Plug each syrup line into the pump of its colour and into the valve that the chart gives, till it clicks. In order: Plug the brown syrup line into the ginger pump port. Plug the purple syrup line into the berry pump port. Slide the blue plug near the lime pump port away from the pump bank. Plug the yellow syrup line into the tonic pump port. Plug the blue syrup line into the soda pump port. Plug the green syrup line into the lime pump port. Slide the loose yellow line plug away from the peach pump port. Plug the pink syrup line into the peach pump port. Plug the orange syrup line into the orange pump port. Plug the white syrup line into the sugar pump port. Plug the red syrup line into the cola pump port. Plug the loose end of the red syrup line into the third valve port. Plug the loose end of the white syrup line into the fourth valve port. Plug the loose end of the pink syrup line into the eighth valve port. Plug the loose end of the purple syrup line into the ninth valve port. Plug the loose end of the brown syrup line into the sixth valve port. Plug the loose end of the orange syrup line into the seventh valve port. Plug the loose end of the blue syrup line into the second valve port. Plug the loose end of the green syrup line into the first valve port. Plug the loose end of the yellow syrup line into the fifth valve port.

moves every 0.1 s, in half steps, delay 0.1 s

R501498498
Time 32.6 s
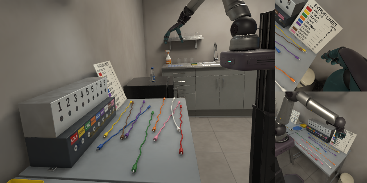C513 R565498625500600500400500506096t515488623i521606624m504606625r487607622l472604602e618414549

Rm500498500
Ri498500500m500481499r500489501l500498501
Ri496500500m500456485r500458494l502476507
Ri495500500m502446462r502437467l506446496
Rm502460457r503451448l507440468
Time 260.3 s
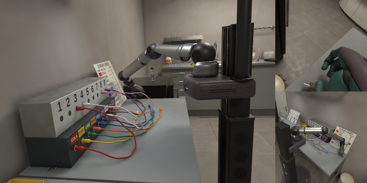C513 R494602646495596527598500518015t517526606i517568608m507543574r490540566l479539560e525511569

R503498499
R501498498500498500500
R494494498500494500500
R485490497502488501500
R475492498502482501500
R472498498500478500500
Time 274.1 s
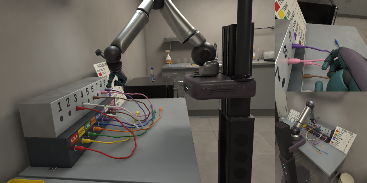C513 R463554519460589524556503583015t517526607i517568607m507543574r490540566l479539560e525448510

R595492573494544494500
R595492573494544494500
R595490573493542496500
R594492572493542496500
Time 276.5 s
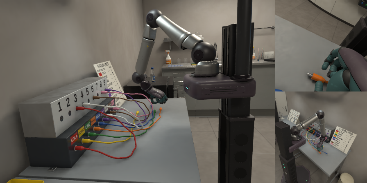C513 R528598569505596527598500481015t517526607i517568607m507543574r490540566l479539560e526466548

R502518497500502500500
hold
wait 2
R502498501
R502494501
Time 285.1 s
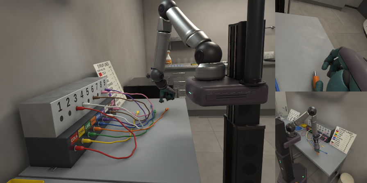C513 R538593567488598518581499558015t517526606i517568607m506544574r490540566l478540559e541458531

R499500497502544501500
R497502498504544501500
R497504498504544501500
R497506498503544499500
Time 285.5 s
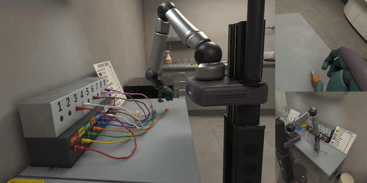C513 R537593567493597522594499533015t517526606i517568607m506544574r490540566l478540559e540460532

R496508499502544501500
R496508499502546501500
R496510499503546502500
R496510499504544501500
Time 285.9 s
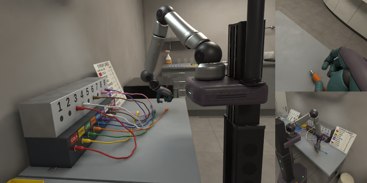C513 R537595567500597525600499505015t517526606i517568607m506544574r490540566l478540559e539464535

R496514499503544499500
R496520499503542499500
R498528499502534501500
R498534499502524501500
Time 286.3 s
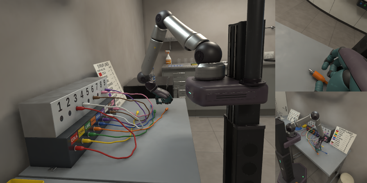C513 R536598567507596526597499478015t517526606i517568607m506544574r490540566l478540559e538469539

R501526498
R501512498
hold
hold
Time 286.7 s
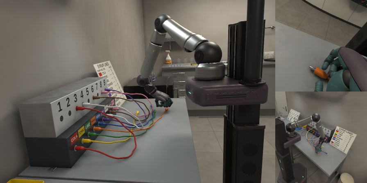C513 R536602567509596526595500470015t517526606i517568607m506544574r490540566l478540559e537474541

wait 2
R508500496500506500500
R514502490500512500500
R519510489500516500500
R519518489500516500500
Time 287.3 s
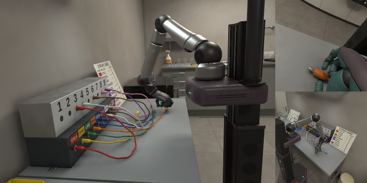C513 R537602566510596526594500466015t517526606i517568607m506544574r490540566l478540559e537474542

R513526492
R506528494
R502520497
hold
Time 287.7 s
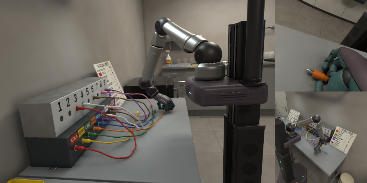C513 R539607565511596525592499461015t517526606i517568607m506544574r490540566l478540559e537478544

hold
Rt500505500i500496500
hold
Ri500496500
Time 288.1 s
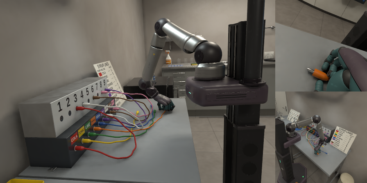C513 R539608565511596525592499461012t517528606i517566607m506544574r490540566l478540559e537479544

Ri500495500
Rt500501500
Rt500502500i500495500
Rt500503500i500495500
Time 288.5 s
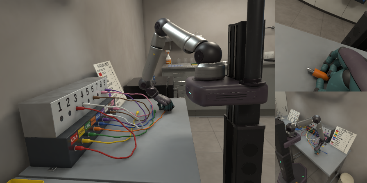C513 R539608565511596525592499461006t517531606i518561608m506544574r490540566l478540559e537479544

Rt500499500i500499500
R501500498t501505497i501494496m500500499r500501498l501500499
Rt502513493i503488492m500500497r500500497l501500498
R501496498t502517491i503485490l501500497
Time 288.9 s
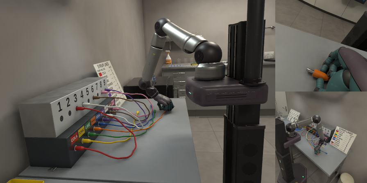C513 R539608565511596525592499461004t517533606i518559607m506544573r490540565l479540558e537479544

R501474498m500500497r500500497
R501450498t502517491i501484491m500500497r500500497l500500498
R503440499m500500497r500500497l500500498
R504444498m500500497r500500497l500500498
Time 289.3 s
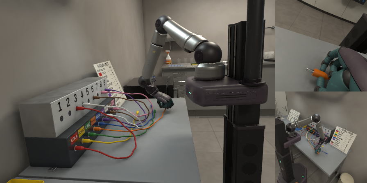C513 R539602565511596525592500461002t518534605i520559607m506544569r490540561l479540555e538475543

R504464498i502483490m500500497r500501497l500501498
R503482499
Rm500500497r500501498l500501498
hold
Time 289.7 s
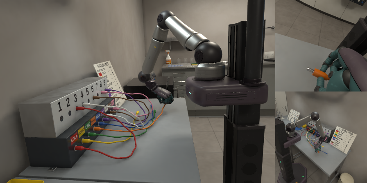C513 R539596565511596525592500461002t517534606i518558608m506544566r490541558l478541553e541470540

R501498498
Rm500501499r500501499l500501499
hold
hold
R501498498r500501499
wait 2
R513496470502494501500
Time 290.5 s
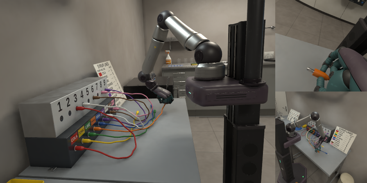C513 R539596565511596525592499461002t517534606i518558608m506545563r490542556l478542551e541470540

R526496440502486501500
R535492408503476499500
R535488391503468499500
R520482391503462499500
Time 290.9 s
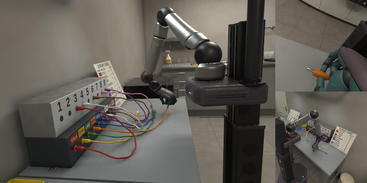C513 R543596554508596527596500470002t517534606i518558608m506545563r490542556l478542551e540466537

R500478399504458501500e467466444
R479476416504456501500
R464474428504456501500
R452472439503456499500
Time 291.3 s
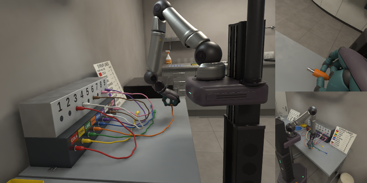C513 R542592537500595531600501497002t517534606i518558608m506545563r490542556l478542551e534459527

R445470446503456499500
R437466453504456501500
R432464457504456501500
R428462464503454502500
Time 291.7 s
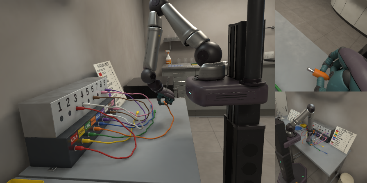C513 R531586527491594532597500525002t517534606i518558608m506545563r490542556l478542551e529455516

R424460470503454502500
R416458478505456503500
R411458481505456503500
R408456486503456502500
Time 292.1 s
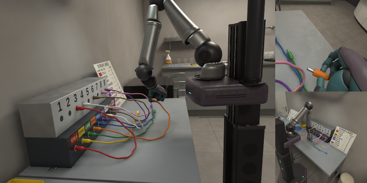C513 R516579522481593531586501551002t517534606i518558608m506545563r490542556l478542551e528450507

R403456490502456504500
R402454492502456504500
R399454493504454505500
R399452493504454505500
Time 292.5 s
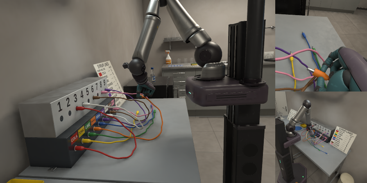C513 R497571519472592526568501573002t517534606i518558608m506545563r490542556l478542551e530447502

R398452494504454505500
R400452495504456505500
R398456497504456505500
R395468499502458504500e496506509
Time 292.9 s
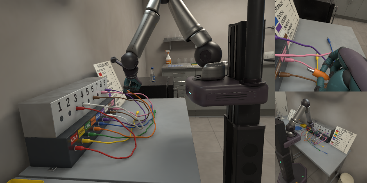C513 R478562518463591518545500589002t517534606i518558608m506545563r490542556l478542551e533444499

R395484502502462504500
R403510508501472503500
R418530510501480503500
R435540511501488503500
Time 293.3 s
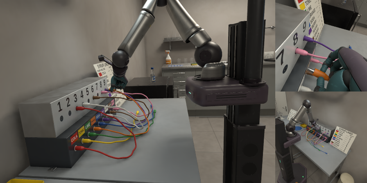C513 R459561518459590511524500597002t517534606i518558608m506545563r490542556l478542551e530446501

R452538511501492503500
R472526505
R489512502
hold
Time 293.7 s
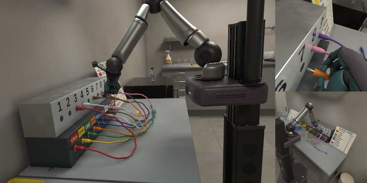C513 R450567519457590509520500598002t517534606i518558608m506545563r490542556l478542551e522453504

hold
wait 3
R503500502t503516492i504483489r499501500
hold
hold
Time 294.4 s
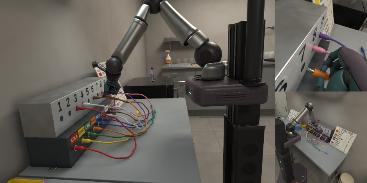C513 R450567519457590509520500598002t518534606i518558608m506545563r490543556l478542551e522454504

hold
R494500501
R486500503
R484500502
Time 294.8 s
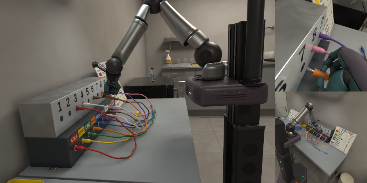C513 R450567520457590509520500598002t518534606i518558608m506545563r489543556l478542551e522454504

R489496502
R494492501502498501500
R496490502
R496490502
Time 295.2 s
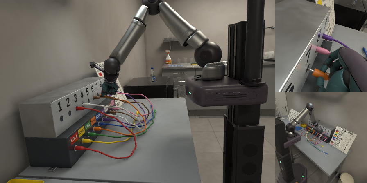C513 R447567520457590509519500598002t518534606i518558608m506545563r489543556l478542551e521455504

R493490503
hold
R497492501
hold
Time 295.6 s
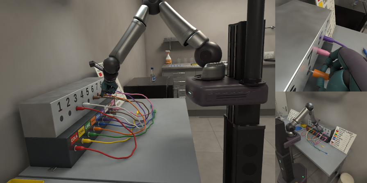C513 R446566520457590509519499598003t518534606i518558608m506545563r489543556l478542551e521455504

R500496500499500502500
hold
R500496500
hold
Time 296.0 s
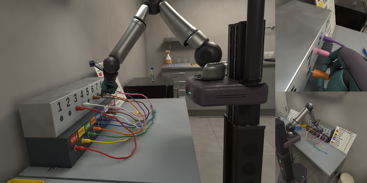C513 R446566520457590509519500598003t518534606i518558608m506545563r489543556l478542551e521454504

R497496501500502500500
R492496502500508500500
R487496501502512501500
R484496502501514503500
